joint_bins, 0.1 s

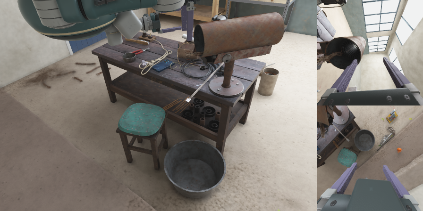R joints 90 6 -77 79 -93 102 -107, 349 2 1132, 0 0 -100, 0 -100 0, 80. L joints -9 72 -46 110 -76 -59 48, 379 341 1066, 100 7 2, -2 0 100, 80. Torso joints 689. Camera 198 -719 1421, 3 77 -64, 99 -10 -8

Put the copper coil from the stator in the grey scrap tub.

128 128 128 128 128 128 128 255 128 129 128 129 129 128 128 255 125
